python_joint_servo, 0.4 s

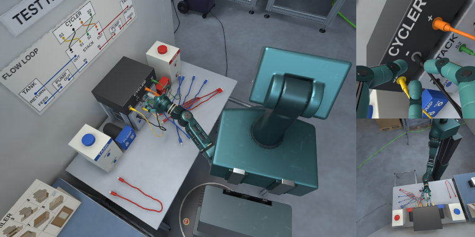R joints -50 7 96 104 -21 77, 378 485 1125, 33 86 -39, -8 -38 -92, 27, tips 0 -22 153, 19 11 153, -18 11 152. Torso joints 825. Base. Camera -206 102 2055, 47 18 -86, 26 -96 -6
arm.servo_j([-0.879, 0.116, 1.681, 1.822, -0.359, 1.352])
arm.gripper.move(0.027)
arm.move_thumb(0.000, -0.022, 0.153)
arm.move_index(0.019, 0.011, 0.153)
arm.move_middle(-0.018, 0.011, 0.152)
torso.move(0.825)
base.move(0.000, 0.000, 0.000)

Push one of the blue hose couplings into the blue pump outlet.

arm.servo_j([-0.878, 0.078, 1.907, 1.200, -0.478, 1.671])
arm.gripper.move(0.029)
arm.move_thumb(0.000, -0.023, 0.153)
arm.move_index(0.019, 0.011, 0.152)
arm.move_middle(-0.019, 0.011, 0.152)
